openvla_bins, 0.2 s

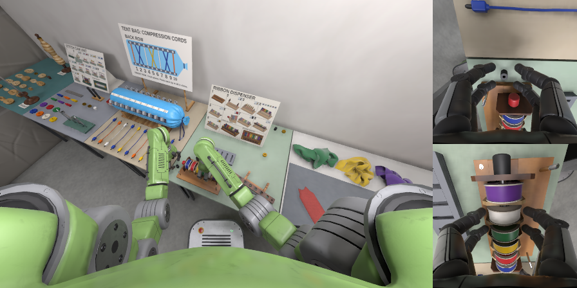R -50 152 803, -1 54 84, -39 77 -50, 63, tips 18 -40 147, 18 40 147, -18 40 146, -18 -40 146. L -250 104 838, 0 54 84, 39 -78 50, 32, tips 18 24 147, 18 -24 147, -18 -24 147, -18 24 146. Base. Head 0 57. Camera 817, 0 -54 -84

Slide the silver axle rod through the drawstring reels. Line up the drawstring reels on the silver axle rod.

128 128 128 128 128 128 110 128 129 128 128 128 128 128 128 128 128 128 128 128 128 128 128 128 128 63 128 128 128 128 128 128 128 128 128 128 128 128 128 128 128 128 128
